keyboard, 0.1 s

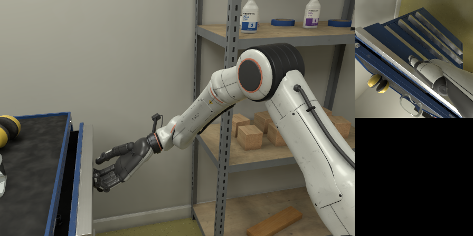R -272 462 802, -92 -31 -24, -31 95 -3, 0, tips 92 135 113, 33 114 149, 7 120 158, -19 112 150, -45 97 129. Camera 606, 0 40 92, 100 0 0

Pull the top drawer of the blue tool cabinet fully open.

> d1
